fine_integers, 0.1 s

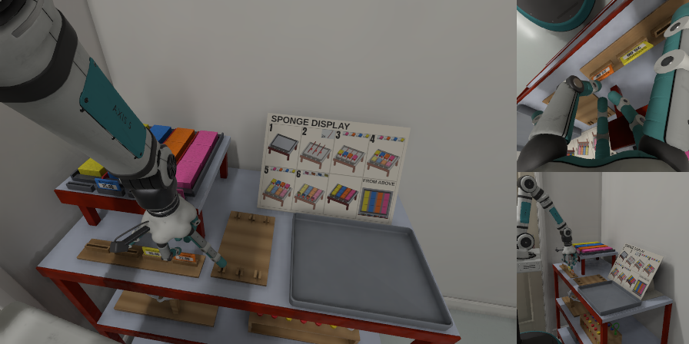R 388 95 103, 15 2 -99, 98 15 15, 18, tips 0 -17 146, 113 -37 129, 10 14 147, -10 13 147, -109 -35 132. Base. Camera 99 -156 596, 76 20 -62, 29 -96 5
38836,9483,10255,19829,23003,1772,1798,0,-1708,14636,11259,-3680,12937,973,1376,14717,-1048,1342,14668,-10940,-3506,13247,0,0,0

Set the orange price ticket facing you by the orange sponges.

39088,9528,7988,19809,22984,1818,1796,0,-1705,14638,11293,-3621,12946,994,1407,14719,-1049,1328,14669,-11335,-3636,12843,4,13,-4
